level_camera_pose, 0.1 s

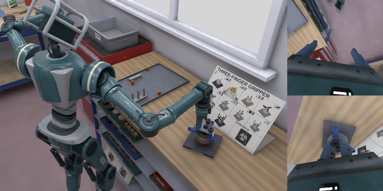R 264 886 953, 0 100 0, 9 0 100, 27. L -494 726 1477, 0 100 0, -100 0 4, 110. Base. Camera 1023, -1 60 80, 100 1 0
R566722488500600500509500600027 L376681619500600500400500504110 B500500500

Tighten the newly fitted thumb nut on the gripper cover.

R566722488500600500519500598017
